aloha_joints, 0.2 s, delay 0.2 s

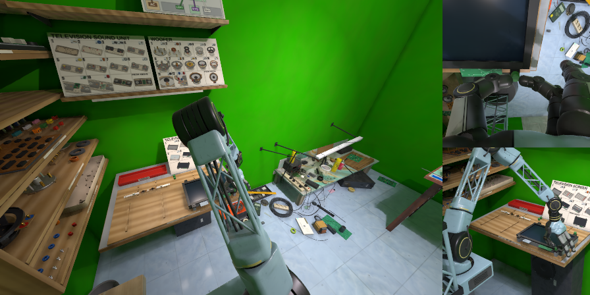R joints -17 39 -42 116 35 37 43, 614 -192 72, 0 -9 -100, 0 -100 9, 10, tips 0 -19 158, 30 95 176, 0 15 161, -30 95 176. Torso joints 506. Base. Camera 22 167 839, 77 -34 -54, -40 -91 0
[-0.288, 0.673, -0.735, 2.029, 0.605, 0.644, 0.753, 0.07, 0.000, -0.019, 0.158, 0.030, 0.095, 0.176, 0.000, 0.015, 0.161, -0.030, 0.095, 0.176, 0.506, 0.000, 0.000, 0.000]

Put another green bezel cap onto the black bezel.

[-0.274, 0.689, -0.718, 2.026, 0.619, 0.629, 0.743, 0.00, 0.000, -0.009, 0.152, 0.030, 0.095, 0.177, 0.000, -0.001, 0.151, -0.030, 0.095, 0.176, 0.506, 0.000, 0.000, 0.000]
